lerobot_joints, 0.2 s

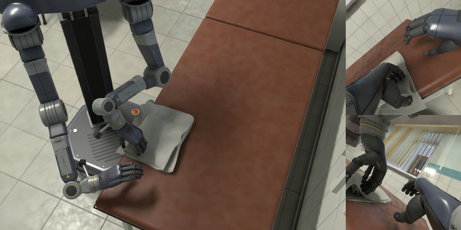R joints 0 44 7 17 -89 89 60, 557 17 757, 9 84 -53, 6 53 85, 60, tips 15 9 124, 21 84 125, 4 84 125, -13 85 122, -28 87 109. L joints 5 26 -64 89 -14 -106 98, 436 40 725, 3 -4 -100, -71 -70 0, 53, tips 15 -11 125, 21 -80 126, 4 -79 125, -13 -79 121, -27 -82 111. Torso joints 511. Camera 1214 -85 2073, -53 21 -82, 36 93 0
{"right_j1.pos": -0.3, "right_j2.pos": 44.1, "right_j3.pos": 7.3, "right_j4.pos": 16.5, "right_j5.pos": -89.5, "right_j6.pos": 89.1, "right_j7.pos": 60.1, "right_grip.pos": 62, "right_thumb_x.pos": 14.9, "right_thumb_y.pos": 9.2, "right_thumb_z.pos": 124.4, "right_index_x.pos": 21.3, "right_index_y.pos": 84.3, "right_index_z.pos": 125.2, "right_middle_x.pos": 3.9, "right_middle_y.pos": 83.9, "right_middle_z.pos": 125.4, "right_ring_x.pos": -12.6, "right_ring_y.pos": 85.2, "right_ring_z.pos": 122.0, "right_little_x.pos": -27.7, "right_little_y.pos": 86.6, "right_little_z.pos": 108.8, "left_j1.pos": 4.7, "left_j2.pos": 26.5, "left_j3.pos": -64.0, "left_j4.pos": 89.3, "left_j5.pos": -13.7, "left_j6.pos": -105.9, "left_j7.pos": 98.2, "left_grip.pos": 56, "left_thumb_x.pos": 14.9, "left_thumb_y.pos": -11.1, "left_thumb_z.pos": 124.6, "left_index_x.pos": 20.7, "left_index_y.pos": -80.0, "left_index_z.pos": 125.5, "left_middle_x.pos": 4.1, "left_middle_y.pos": -79.1, "left_middle_z.pos": 125.4, "left_ring_x.pos": -12.9, "left_ring_y.pos": -78.9, "left_ring_z.pos": 121.4, "left_little_x.pos": -26.6, "left_little_y.pos": -82.3, "left_little_z.pos": 111.0, "t1.pos": 510.7}

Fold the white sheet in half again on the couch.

{"right_j1.pos": -0.3, "right_j2.pos": 44.1, "right_j3.pos": 7.3, "right_j4.pos": 16.5, "right_j5.pos": -89.5, "right_j6.pos": 89.1, "right_j7.pos": 60.1, "right_grip.pos": 63, "right_thumb_x.pos": 15.0, "right_thumb_y.pos": 8.8, "right_thumb_z.pos": 124.4, "right_index_x.pos": 21.3, "right_index_y.pos": 84.5, "right_index_z.pos": 125.2, "right_middle_x.pos": 3.9, "right_middle_y.pos": 84.1, "right_middle_z.pos": 125.4, "right_ring_x.pos": -12.5, "right_ring_y.pos": 85.3, "right_ring_z.pos": 122.1, "right_little_x.pos": -27.6, "right_little_y.pos": 85.9, "right_little_z.pos": 108.9, "left_j1.pos": 4.7, "left_j2.pos": 26.5, "left_j3.pos": -64.0, "left_j4.pos": 89.3, "left_j5.pos": -13.6, "left_j6.pos": -105.9, "left_j7.pos": 98.2, "left_grip.pos": 47, "left_thumb_x.pos": 14.9, "left_thumb_y.pos": -15.1, "left_thumb_z.pos": 124.6, "left_index_x.pos": 20.7, "left_index_y.pos": -75.1, "left_index_z.pos": 125.5, "left_middle_x.pos": 4.1, "left_middle_y.pos": -74.1, "left_middle_z.pos": 125.4, "left_ring_x.pos": -12.9, "left_ring_y.pos": -73.9, "left_ring_z.pos": 121.4, "left_little_x.pos": -27.6, "left_little_y.pos": -89.8, "left_little_z.pos": 109.0, "t1.pos": 510.8}
